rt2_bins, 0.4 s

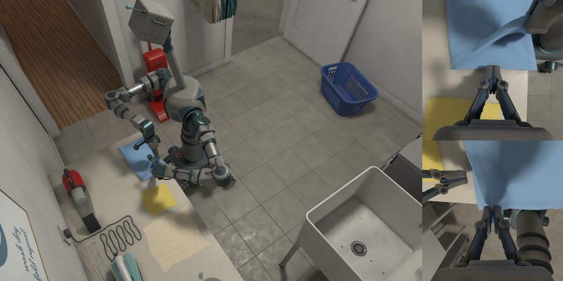R 325 167 842, -1 24 -97, 2 -97 -24, 4. L 375 244 803, 3 -54 -84, -100 -4 0, 0. Base. Camera 574 1180 2310, -32 -51 -80, -85 52 0

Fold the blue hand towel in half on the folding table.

0 128 128 128 128 128 128 255 133 122 117 128 128 128 255 128 128 128
